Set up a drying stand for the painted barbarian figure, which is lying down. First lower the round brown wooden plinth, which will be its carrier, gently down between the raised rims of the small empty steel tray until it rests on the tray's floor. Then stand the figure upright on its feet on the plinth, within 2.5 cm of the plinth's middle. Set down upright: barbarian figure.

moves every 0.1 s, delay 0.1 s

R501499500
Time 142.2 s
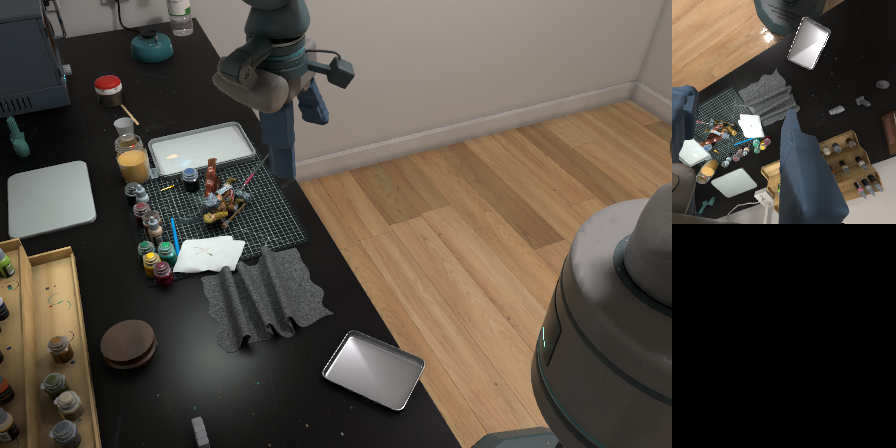C541 R487617407500600500463500407090e571508395

R501500500
R501505500e498507501
R501512500e499515500
R502519500e499522500
R501523500e498524501
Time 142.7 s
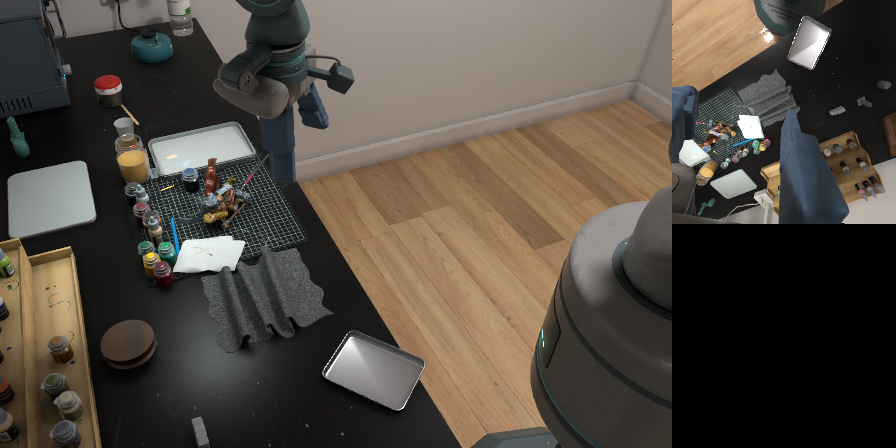C541 R487620407500600500463500407090e570512395

R501527500e496525501
R501527500e496525501
R502524500e498524501
R502521500e499523501
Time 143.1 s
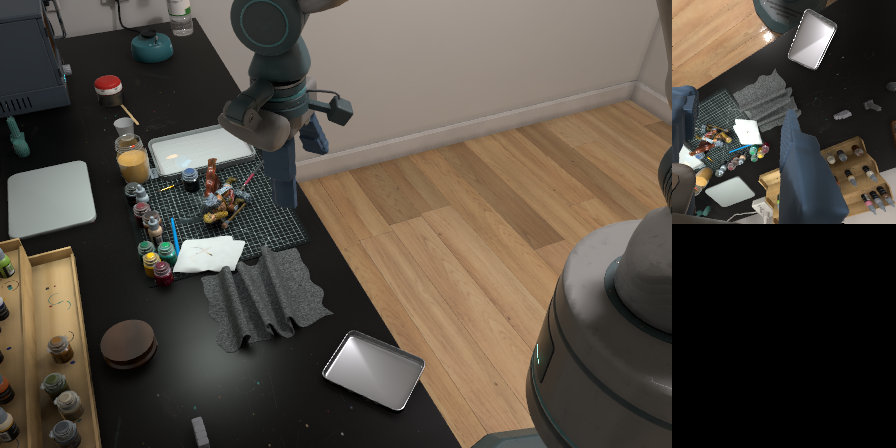C541 R487631407500600500463500407090e570522395

R501519501e499523501
R501520501e499523501
R501520500e499523500
R501522500e498524500
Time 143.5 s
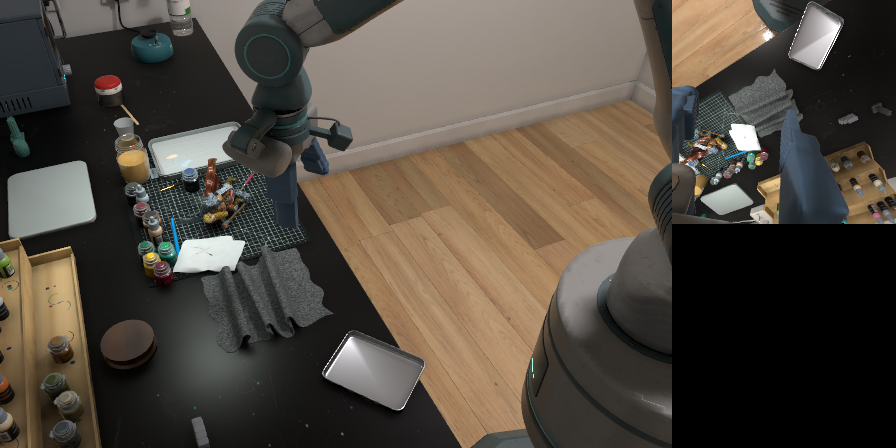C541 R487640407500600500463500407090e570531395

R501521500e498524500
R501521500e499524501
R501521500e499524500
R501522500e498524500
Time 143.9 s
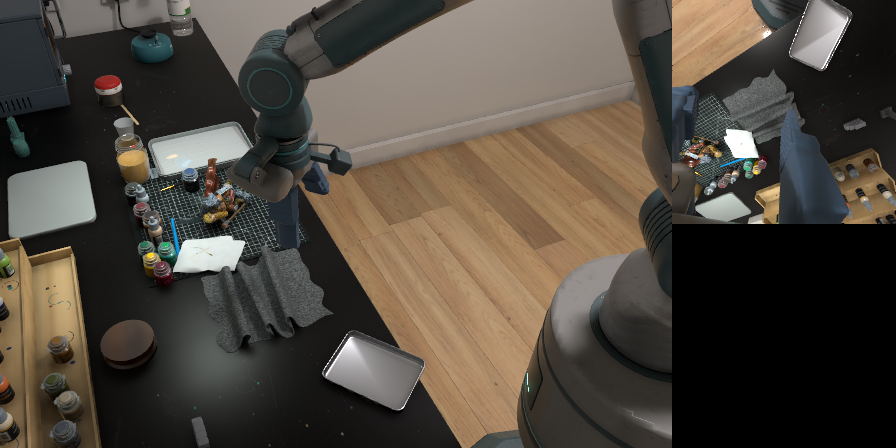C541 R487649407500600500463500407090e570540395

R501520500e499523500
R501514500e501521500
R501506500
hold
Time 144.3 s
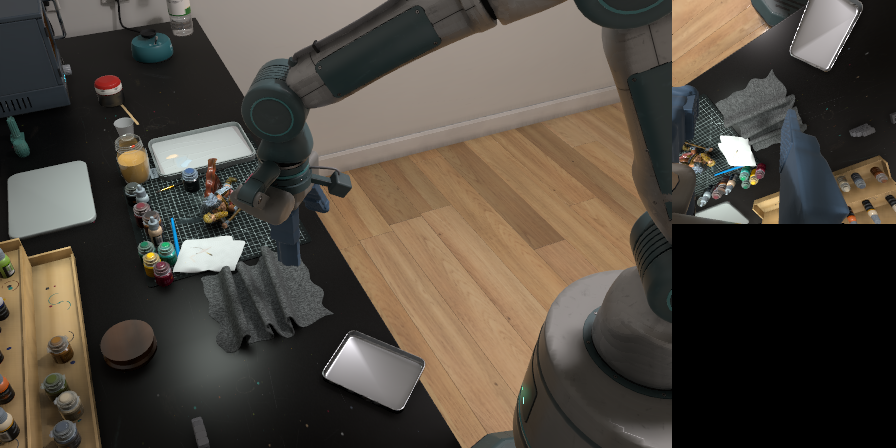C541 R487657407500600500463500407090e571548395

hold
hold
hold
hold
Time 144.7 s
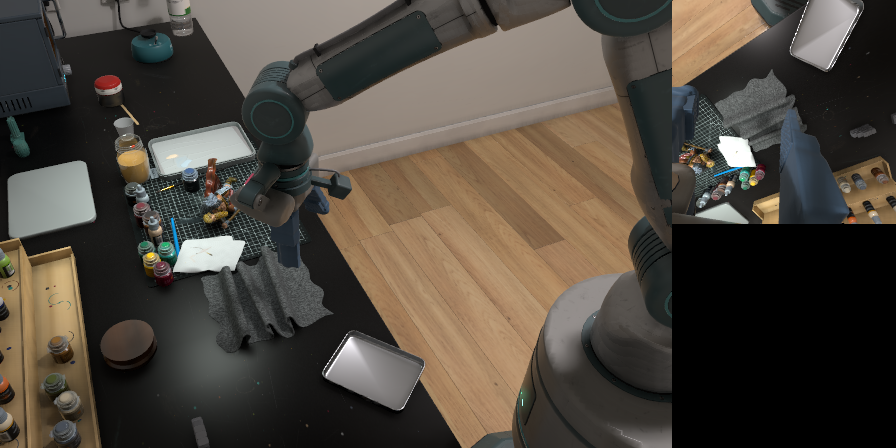C541 R487657407500600500463500407090e570548395

R498500500500502501500
R495500500500505501500
R490501499500509501500
R487502499500511501500
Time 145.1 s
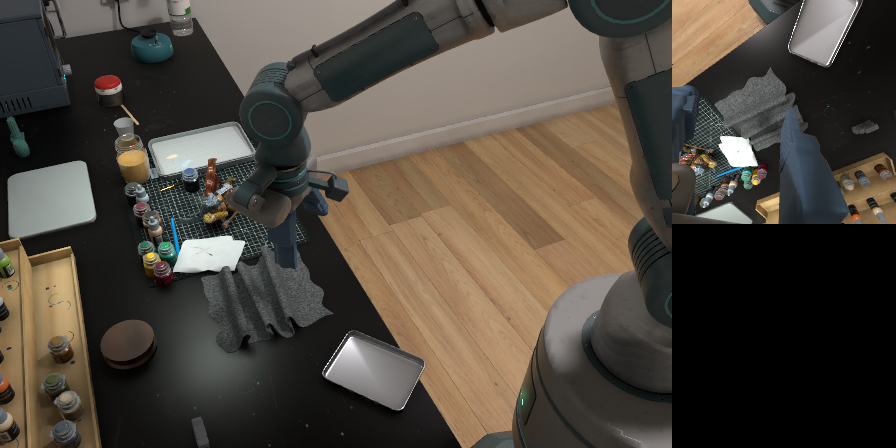C541 R485657407499600500457500410090e569548395

R482504499499514502500
R479504499499517503500
R477505499499518503500
R477504498500518503500
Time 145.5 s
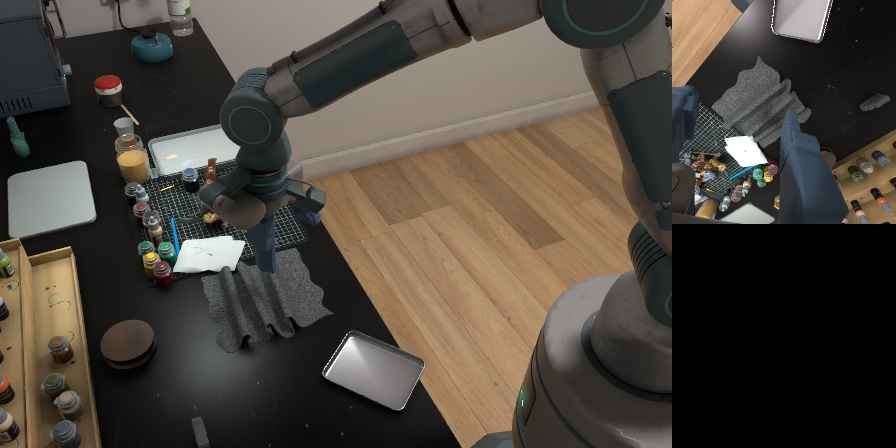C541 R477659407497600499438498421090e563552395

R477504498500518503500
R478503498500518503500
R478504499499518503500
R477504499499518503500
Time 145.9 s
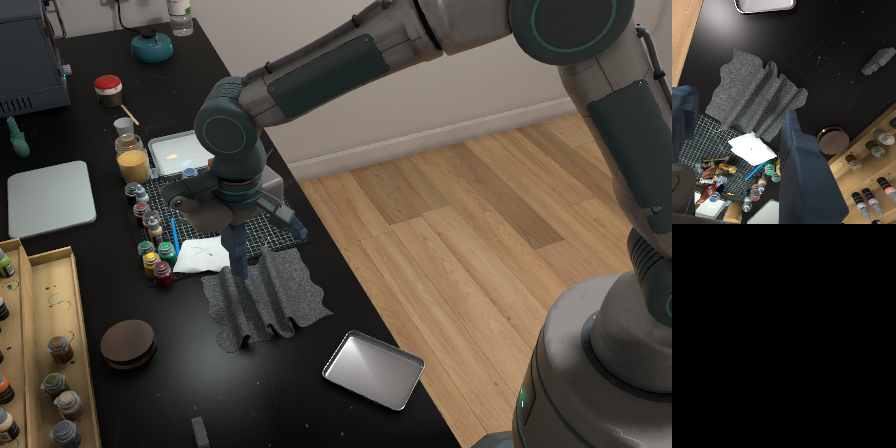C541 R467661406493600500421495439090e557556395

R477505499499518503500
R477504498500518504500
R477504499500518504500
R478504499500518503500
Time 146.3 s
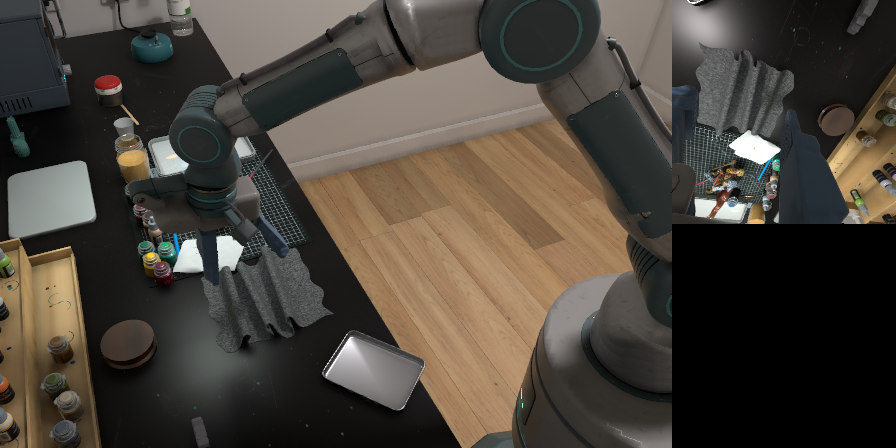C541 R457663405490599502408491461090e551560395

R477504499499518503500
R477504497499518503500
R477504497500518503500
R477504498500518503500
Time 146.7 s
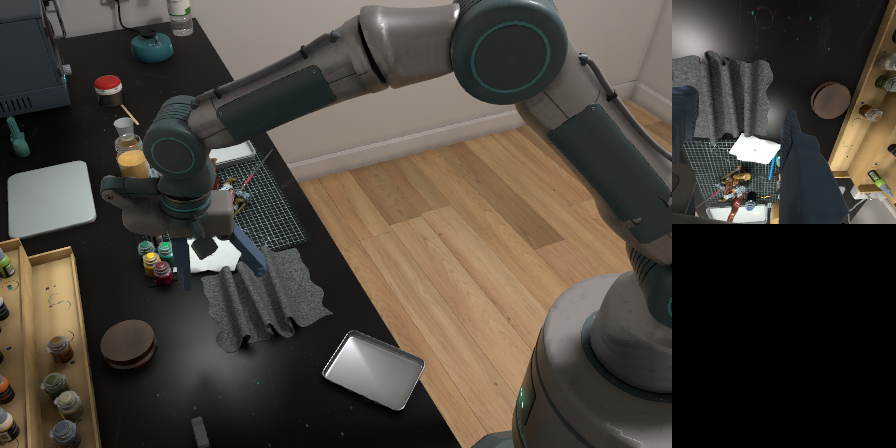C541 R448665404488599504402488486090e544566394

R478505499500518503500
R478505501499518504500
R477504500499518504500
R477503500500518503500
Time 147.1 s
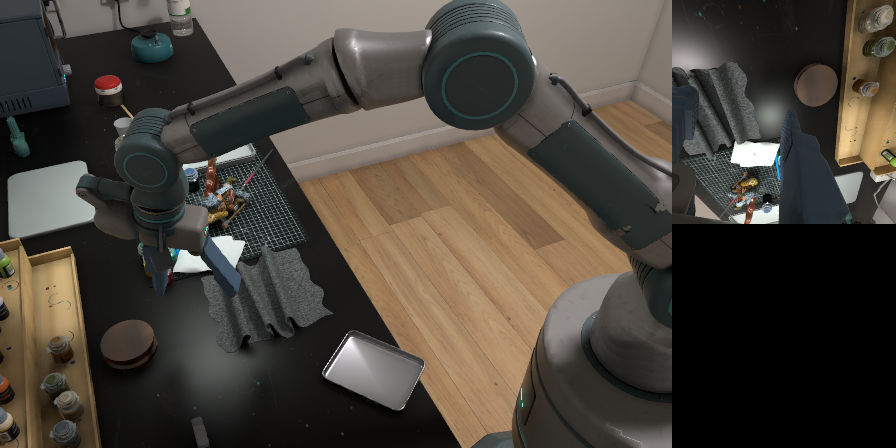C541 R438668404485599507402484511090e538573393

R477503499500518503500
R477504500500518503500
R478503500499518503500
R478503500499518503500
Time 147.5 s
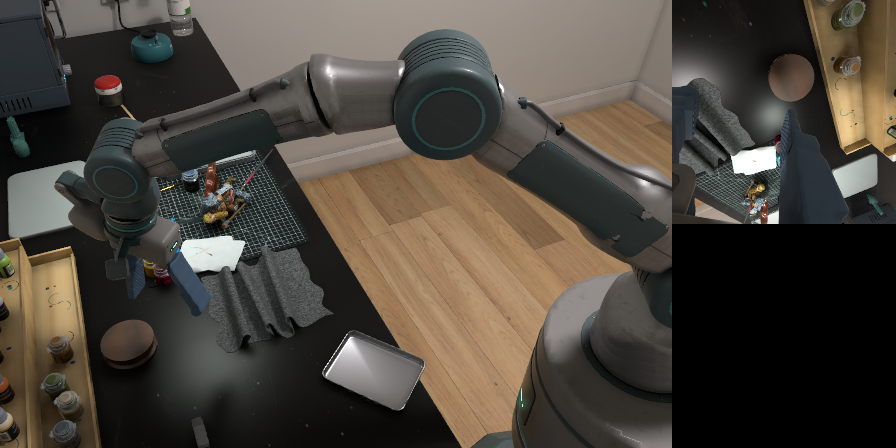C541 R428670404484598510408482536090e531583392

R478504499500518503500
R478505499500517503500
R481505498500515503500
R484503499500513503500
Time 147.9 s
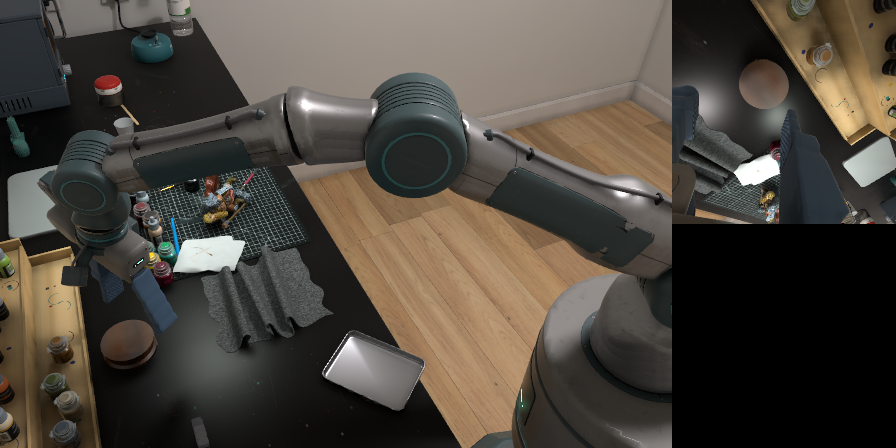C541 R419672403484598513420479556090e524594391

R489501499500510502500
R492500500500507502500
R496500501500504501500
R500499501
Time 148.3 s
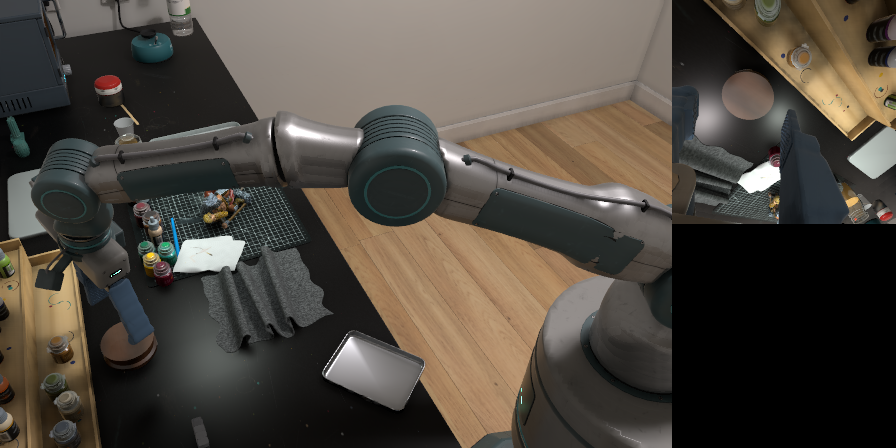C541 R415673403484597515427478565090e521602390

hold
R502498500
hold
R502501500
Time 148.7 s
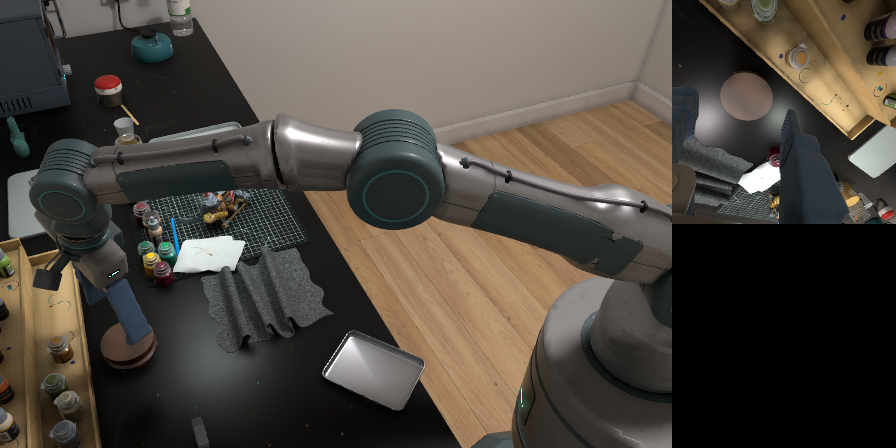C541 R415673403484597515427478565090e521602390

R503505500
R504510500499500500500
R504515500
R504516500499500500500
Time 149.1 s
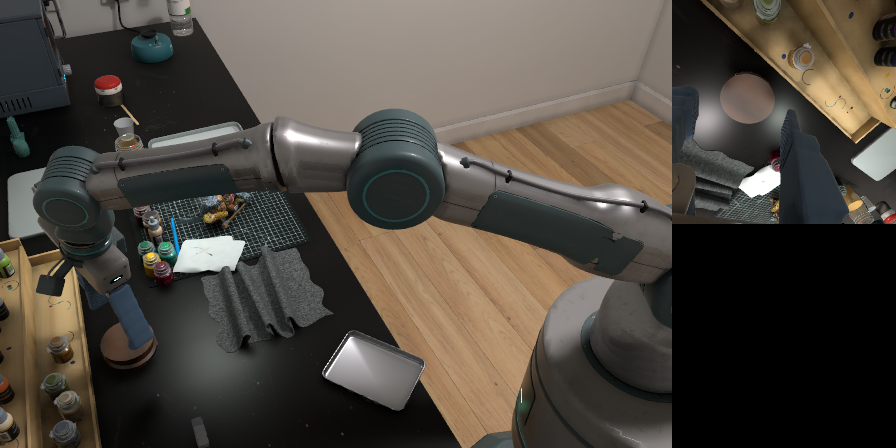C541 R416677403484598515427478565090e521602390

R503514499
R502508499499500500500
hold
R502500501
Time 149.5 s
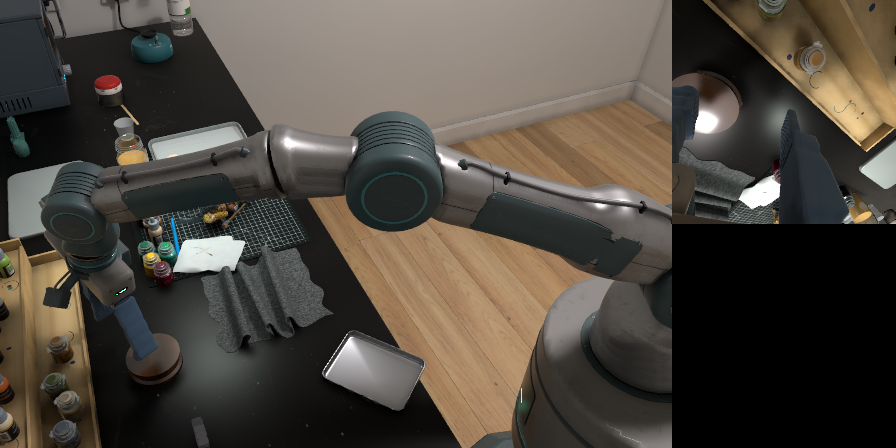C541 R416681402484598514427479565090e521603390

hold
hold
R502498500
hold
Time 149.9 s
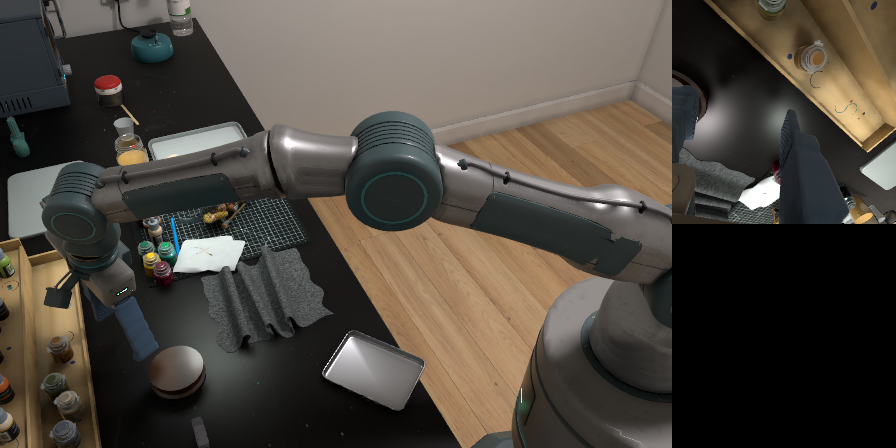C541 R416682402484598514427479565090e521603391

R503496500
R504494499500499500500
R506491497500498500500
R509489495500497500500
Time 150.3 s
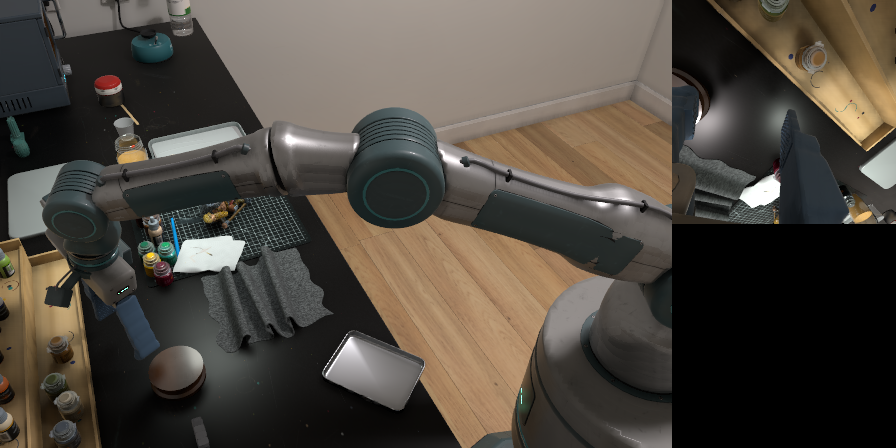C541 R417680402484598514426479564090e522601390

R512488492500496500500
R516490490500495499500
R519493487500493499500
R521494487500492500500
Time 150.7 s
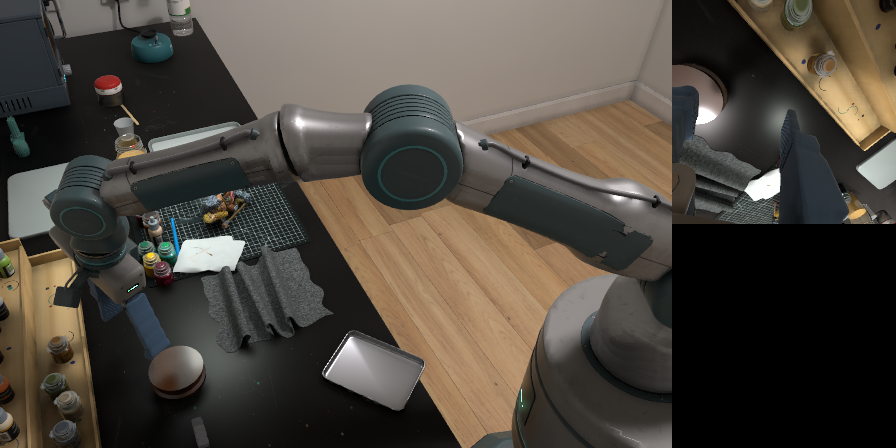C541 R422677398484598513422480559090e526591389

R521496486500492500500
R521497486500492500500
R520501485500492500500
R520502486500493500500
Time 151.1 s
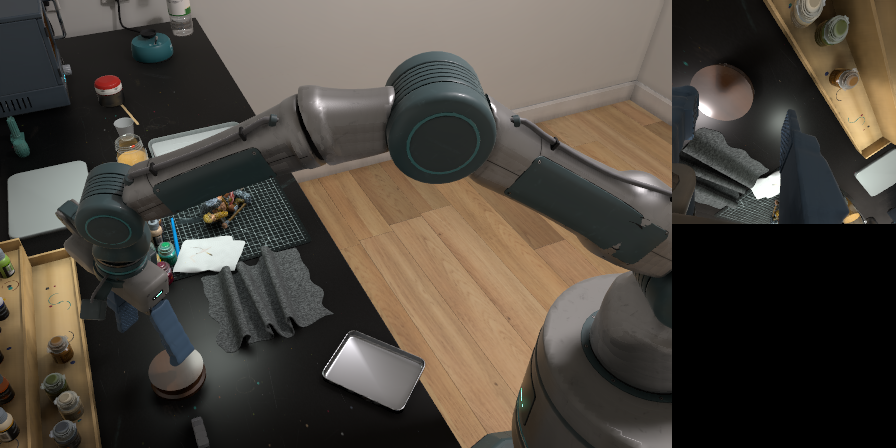C541 R430676392482598511416479550090e532581386

R517505488500495500500
R513506491499496500500
R509507495
R507507498
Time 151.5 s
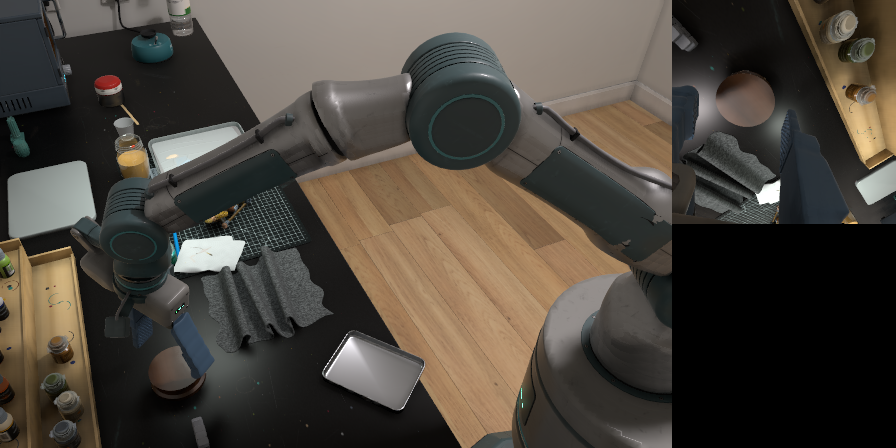C541 R435679388481598510413479545090e535577385

R504505499500500499500
R502502499
R501499500
hold
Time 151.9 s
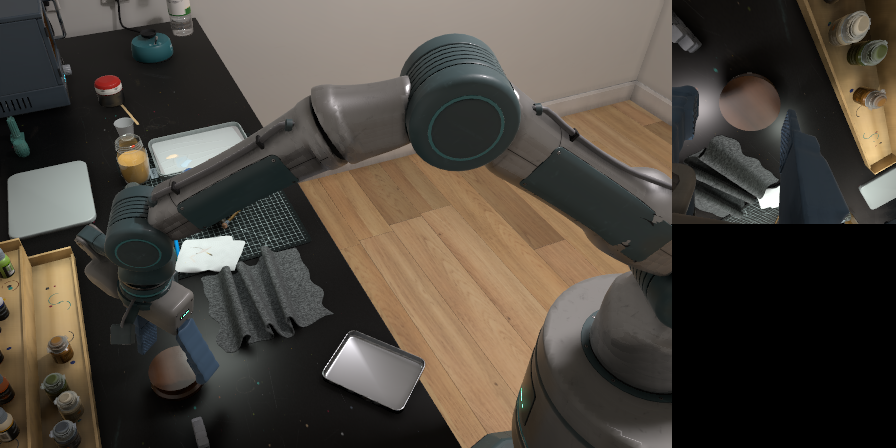C541 R436681387482598510413480545090e534578384

hold
hold
hold
R502497501
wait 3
